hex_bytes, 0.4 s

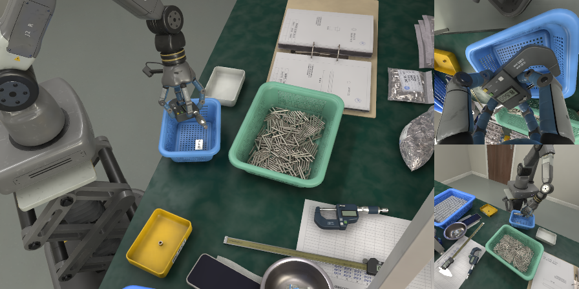R -132 740 710, 11 91 -40, 92 5 39, 56, tips 0 -36 123, 30 0 122, 0 33 122, -27 0 122. Camera 863, -5 78 62, 100 7 0

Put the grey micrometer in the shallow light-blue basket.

90282CA307EA80080AAD4800800800800800800800800800800800800
